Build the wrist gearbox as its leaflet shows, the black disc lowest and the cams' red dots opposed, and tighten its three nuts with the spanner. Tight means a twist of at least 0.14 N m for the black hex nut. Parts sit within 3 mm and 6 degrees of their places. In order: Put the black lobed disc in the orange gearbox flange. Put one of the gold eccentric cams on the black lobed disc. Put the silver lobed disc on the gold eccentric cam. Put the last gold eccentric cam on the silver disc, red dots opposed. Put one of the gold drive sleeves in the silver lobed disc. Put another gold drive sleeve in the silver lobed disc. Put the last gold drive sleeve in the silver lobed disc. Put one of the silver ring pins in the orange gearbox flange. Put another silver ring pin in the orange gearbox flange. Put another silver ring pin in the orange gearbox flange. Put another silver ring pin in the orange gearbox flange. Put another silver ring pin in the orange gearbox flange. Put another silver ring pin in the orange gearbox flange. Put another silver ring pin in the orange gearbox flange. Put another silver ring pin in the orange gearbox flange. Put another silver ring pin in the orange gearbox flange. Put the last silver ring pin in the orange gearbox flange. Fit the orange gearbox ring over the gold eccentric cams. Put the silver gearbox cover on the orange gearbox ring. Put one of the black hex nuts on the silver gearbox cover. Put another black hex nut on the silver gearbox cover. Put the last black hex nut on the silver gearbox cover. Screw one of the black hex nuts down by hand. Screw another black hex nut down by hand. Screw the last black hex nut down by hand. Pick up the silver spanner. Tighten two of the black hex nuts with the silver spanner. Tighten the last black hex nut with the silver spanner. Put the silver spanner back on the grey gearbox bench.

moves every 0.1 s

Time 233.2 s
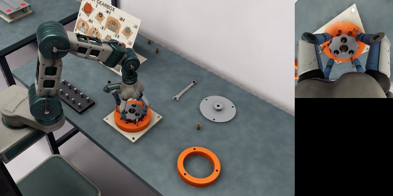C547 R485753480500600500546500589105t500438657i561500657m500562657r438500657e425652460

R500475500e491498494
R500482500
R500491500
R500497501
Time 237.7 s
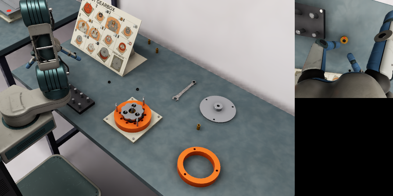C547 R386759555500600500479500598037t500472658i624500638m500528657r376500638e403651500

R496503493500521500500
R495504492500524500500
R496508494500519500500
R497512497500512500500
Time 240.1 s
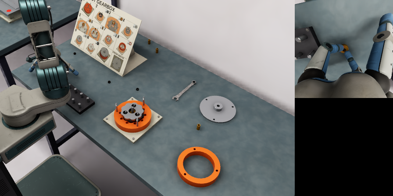C547 R384769552500600500511500599010t500486658i617500644m500515658r384500645e400652505

R500493500i493500505r507500505
R500483500i493500505r507500505
R502473499500501500500i493500505r507500505
R504469497500502500500i493500505r507500505
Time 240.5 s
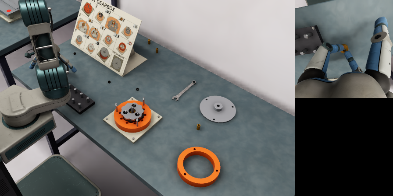C547 R385761552500600500512500599010t500486658i609500650m500515658r392500650e402651500

R513475491500506500500r507500504
R523483483500511500500
R534489476499516500500i501500499
R541492471499520500500i503500498r503500502
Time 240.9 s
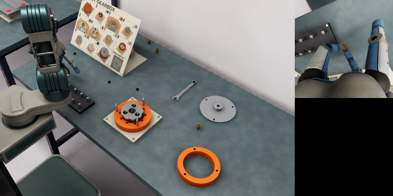C547 R396754544500600500530500595010t500486658i606500652m500515658r398500654e407649487

R545494468500521500500i502500498r504500502
R546493467500522500500i499500500
R546493467499522500500i497500501r501500500
R545493468499522500500i495500503r501500500e501499468
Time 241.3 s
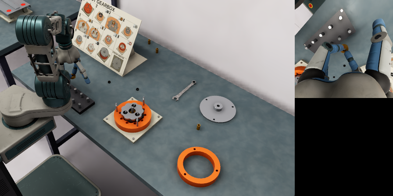C547 R415751530499600500559500581010t500486658i605500652m500515658r401500655e409650470

R545493468499521499500i494500503r502500500
R545493467500521499500i494500503
R546493469500522499500
R546493468499522500500
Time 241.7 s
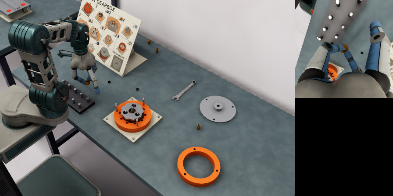C547 R434748516500600500581500558010t500486658i599500655m500515658r403500656e408649459

R546492467500522500500
R546493468500522499500
R546493468499522499500
R546493468499522499500
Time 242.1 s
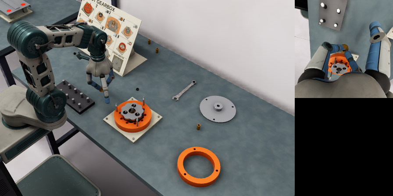C547 R452746504499600500594501533010t500486658i599500655m500515658r403500656e408649456

R546493468500522499500
R546493468500522499500
R545495468499521499500
R544499470499521499500
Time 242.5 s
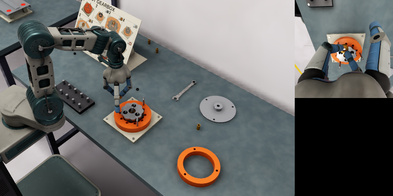C547 R473743489499600500600501498010t500486658i599500655m500515658r403500655e413650457

R539502474500518499500
R531504478500515499500
R520509486500510499500
R510513494e511504499
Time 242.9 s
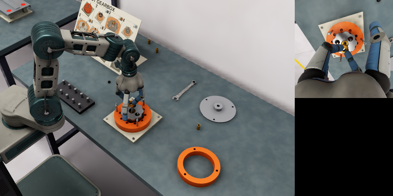C547 R484745481499600500598501479010t500486658i599500655m500515658r403500655e422652458

R503509499499501499500e506503498
R500503500e501501499
hold
hold
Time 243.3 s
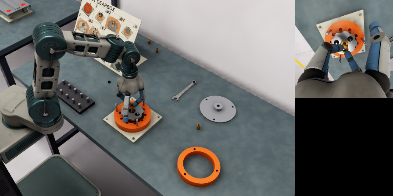C547 R485748480500600499598500478010t500486658i599500655m500515658r403500655e423652458

hold
R500501500
R500503500
R500505500
R500506500
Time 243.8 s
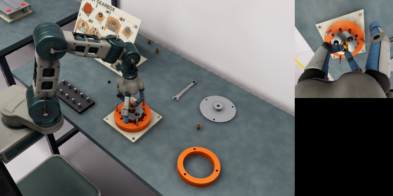C547 R485749480500600500598500479010t500486658i599500655m500515658r403500655e424652458

R500506501
R500506501
R500505500501500500500
R500505500
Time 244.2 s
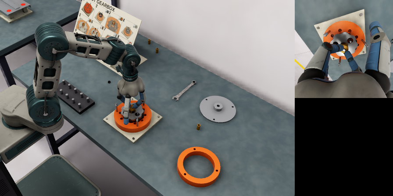C547 R485751481500600500598500479010t500486658i599500655m500515658r403500655e425653458

R500506500
R500506500
R500506500
R500506500
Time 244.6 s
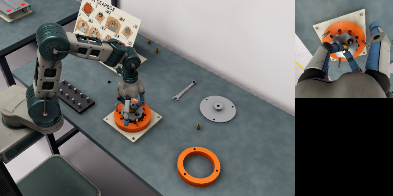C547 R485753480500600500598500479010t500486658i599500655m500515658r403500655e426653459

R500499500
hold
R500497500
hold
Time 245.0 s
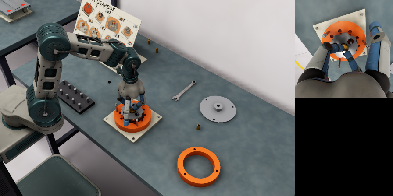C547 R485754480500600500598500479010t500486658i599500655m500515658r403500655e426653459

hold
hold
R500495500
R500494500
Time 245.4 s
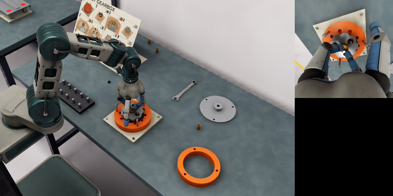C547 R485753480500600500598500479010t500486658i599500655m500515658r403500655e426653459

R500496499
R499500499
hold
hold
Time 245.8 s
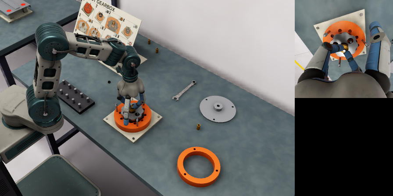C547 R485752480500600501598500479010t500486657i599500655m500515658r403500655e425653458

R500501499
R500503499
R500505499
R499506499
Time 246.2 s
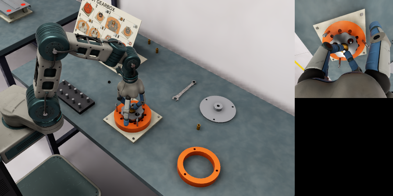C547 R485753480501600501598500479010t500486658i599500655m500515658r403500655e426653458

R499507499
R499499499
hold
hold
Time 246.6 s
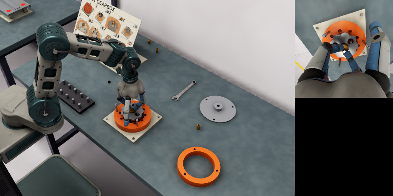C547 R485753480500600501598500479010t500486658i599500655m500515658r403500655e426653459

hold
hold
hold
R500496499
R500493499499499500500
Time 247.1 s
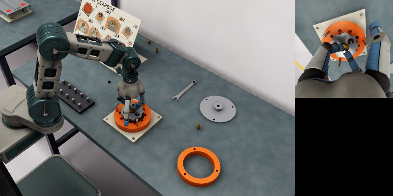C547 R485753480500600501598500479010t500486657i599500655m500515658r403500655e426653458

R500495499499496500500
R500499499500494500500
R500501499500493500500
R499501499500493500500
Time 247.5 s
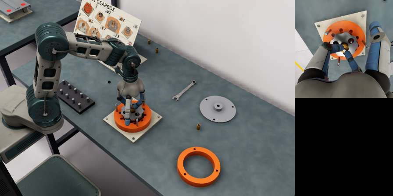C547 R485752480500600500599500486010t500486658i599500655m500515658r403500655e425653458

R499501499500495500500
hold
hold
hold
R500502499
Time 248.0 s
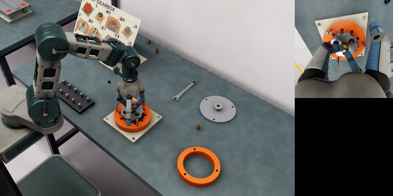C547 R485752480500600500600500491010t500486657i599500655m500515658r403500655e425653458

R500505499
R499507499
R500500500500500500500
R499498499
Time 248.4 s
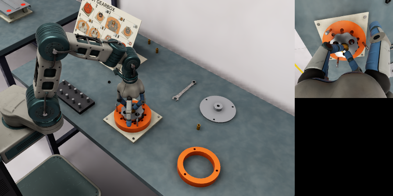C547 R485753480500600501600500491010t500486658i599500655m500515658r403500655e425653458

hold
hold
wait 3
R500498500499501501500
R501496501499502501500
